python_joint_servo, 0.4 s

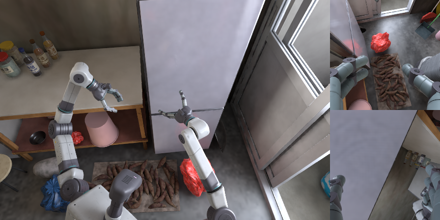R joints 129 21 -67 86 101 -37 -122, 792 145 279, 31 93 -20, -87 20 -45, 126, tips 0 -75 146, 12 74 147, -12 74 147. L joints 135 65 -52 80 -64 111 -120, 597 353 291, 28 -54 -79, -89 -46 0, 56, tips 0 37 145, 12 -36 147, -12 -36 146. Torso joints 7. Camera 241 -262 1167, 45 37 -81, 63 -78 0
right.servo_j([2.247, 0.364, -1.177, 1.506, 1.769, -0.645, -2.125])
right.gripper.move(0.126)
right.move_thumb(0.000, -0.075, 0.146)
right.move_index(0.012, 0.074, 0.147)
right.move_middle(-0.012, 0.074, 0.147)
left.servo_j([2.361, 1.142, -0.908, 1.394, -1.124, 1.944, -2.086])
left.gripper.move(0.056)
left.move_thumb(0.000, 0.037, 0.145)
left.move_index(0.012, -0.036, 0.147)
left.move_middle(-0.012, -0.036, 0.146)
torso.move(0.007)

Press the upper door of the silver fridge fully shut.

right.servo_j([2.245, 0.367, -1.171, 1.504, 1.775, -0.652, -2.133])
right.move_thumb(0.000, -0.075, 0.145)
left.servo_j([2.361, 1.143, -0.907, 1.397, -1.123, 1.943, -2.082])
left.move_index(0.012, -0.035, 0.147)
